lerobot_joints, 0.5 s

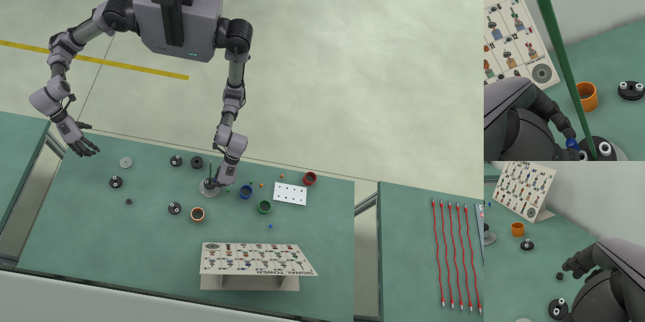R joints 0 53 124 80 -72 8, 421 -291 237, -21 37 -91, 86 50 0, 96, tips 15 -12 123, 26 105 124, 5 106 125, -16 106 122, -40 102 103. L joints -2 2 119 12 -80 15, 459 229 118, -1 -31 -95, -99 -10 4, 1, tips 15 -34 124, 21 -57 125, 5 -43 69, -11 -41 61, -27 -38 55. Torso joints 481. Base. Camera 954 283 1452, -42 3 -91, -15 98 10
{"right_j1.pos": 0.5, "right_j2.pos": 53.1, "right_j3.pos": 124.5, "right_j4.pos": 80.1, "right_j5.pos": -72.1, "right_j6.pos": 7.7, "right_grip.pos": 100, "right_thumb_x.pos": 15.1, "right_thumb_y.pos": -12.1, "right_thumb_z.pos": 123.0, "right_index_x.pos": 25.9, "right_index_y.pos": 105.5, "right_index_z.pos": 124.4, "right_middle_x.pos": 5.0, "right_middle_y.pos": 106.4, "right_middle_z.pos": 125.3, "right_ring_x.pos": -16.1, "right_ring_y.pos": 106.3, "right_ring_z.pos": 121.7, "right_little_x.pos": -39.7, "right_little_y.pos": 102.1, "right_little_z.pos": 103.1, "left_j1.pos": -1.6, "left_j2.pos": 2.2, "left_j3.pos": 118.9, "left_j4.pos": 12.5, "left_j5.pos": -80.0, "left_j6.pos": 14.7, "left_grip.pos": 1, "left_thumb_x.pos": 15.2, "left_thumb_y.pos": -34.1, "left_thumb_z.pos": 124.3, "left_index_x.pos": 21.3, "left_index_y.pos": -57.4, "left_index_z.pos": 125.3, "left_middle_x.pos": 5.0, "left_middle_y.pos": -43.5, "left_middle_z.pos": 68.5, "left_ring_x.pos": -11.5, "left_ring_y.pos": -40.8, "left_ring_z.pos": 61.0, "left_little_x.pos": -27.3, "left_little_y.pos": -38.3, "left_little_z.pos": 54.7, "t1.pos": 480.9, "forward.pos": 0.0, "left.pos": 0.0, "turn_left.pos": 0.0}

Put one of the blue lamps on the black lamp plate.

{"right_j1.pos": 0.5, "right_j2.pos": 53.1, "right_j3.pos": 124.5, "right_j4.pos": 80.1, "right_j5.pos": -72.0, "right_j6.pos": 7.6, "right_grip.pos": 100, "right_thumb_x.pos": 15.0, "right_thumb_y.pos": -12.0, "right_thumb_z.pos": 123.1, "right_index_x.pos": 25.9, "right_index_y.pos": 105.4, "right_index_z.pos": 124.4, "right_middle_x.pos": 5.0, "right_middle_y.pos": 106.3, "right_middle_z.pos": 125.3, "right_ring_x.pos": -16.1, "right_ring_y.pos": 106.2, "right_ring_z.pos": 121.8, "right_little_x.pos": -39.7, "right_little_y.pos": 102.0, "right_little_z.pos": 103.2, "left_j1.pos": -2.3, "left_j2.pos": 0.8, "left_j3.pos": 117.7, "left_j4.pos": 11.5, "left_j5.pos": -78.4, "left_j6.pos": 13.6, "left_grip.pos": 0, "left_thumb_x.pos": 16.0, "left_thumb_y.pos": -38.4, "left_thumb_z.pos": 123.4, "left_index_x.pos": 21.4, "left_index_y.pos": -53.4, "left_index_z.pos": 124.3, "left_middle_x.pos": 5.0, "left_middle_y.pos": -43.5, "left_middle_z.pos": 68.8, "left_ring_x.pos": -11.3, "left_ring_y.pos": -40.1, "left_ring_z.pos": 61.6, "left_little_x.pos": -27.3, "left_little_y.pos": -38.3, "left_little_z.pos": 54.6, "t1.pos": 480.9, "forward.pos": 0.0, "left.pos": -0.2, "turn_left.pos": 0.0}
